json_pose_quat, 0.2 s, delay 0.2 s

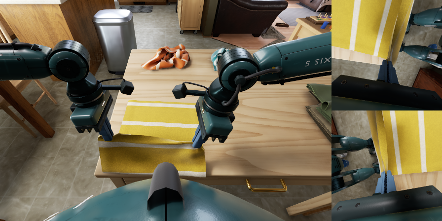R 326 -82 919, -11 21 -97, 99 0 -11, 3. L 345 155 922, -11 -9 -99, -99 1 11, 3. Base. Head 0 48. Camera 108 0 1283, 67 0 -74, 0 -100 0
{"right": {"position": [0.326, -0.082, 0.919], "rotation": [0.113, -0.705, -0.699, -0.032], "gripper": 0.003}, "left": {"position": [0.345, 0.155, 0.922], "rotation": [0.070, 0.705, -0.706, -0.010], "gripper": 0.003}, "base": [0.000, 0.000, 0.000], "head": [0.001, 0.837]}

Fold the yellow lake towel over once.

{"right": {"position": [0.355, -0.084, 0.893], "rotation": [0.135, -0.709, -0.692, -0.011], "gripper": 0.000}, "left": {"position": [0.374, 0.153, 0.894], "rotation": [0.094, 0.704, -0.703, -0.033], "gripper": 0.000}, "head": [0.002, 0.837]}
